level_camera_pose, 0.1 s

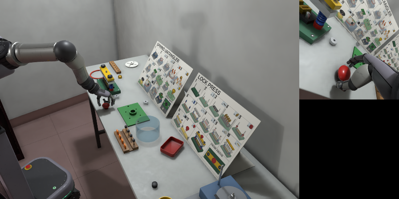R -264 856 1209, -1 100 0, 99 1 16, 56, tips 13 5 104, 20 74 105, 6 73 106, -8 34 55. Base. Camera 887, -1 57 82, 100 2 0
R434714552499600500599501516056t500500500i500500500m500500500r500500500 B500500500

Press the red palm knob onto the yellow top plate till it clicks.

R434716552499600500599501516056
